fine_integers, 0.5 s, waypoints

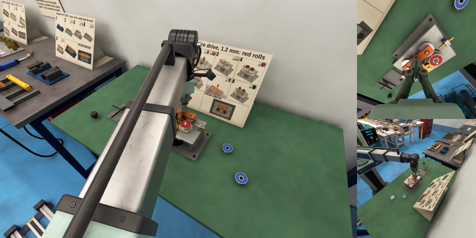R 726 221 141, 0 1 -100, -67 -74 0, 0. Base. Camera 343 -3 546, 58 37 -72, 52 -85 -2
72601,22065,14133,-29289,11213,11,0,0,0,0

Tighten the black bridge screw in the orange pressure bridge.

72604,22047,13623,-17238,26192,-64,23,-1,-2,1
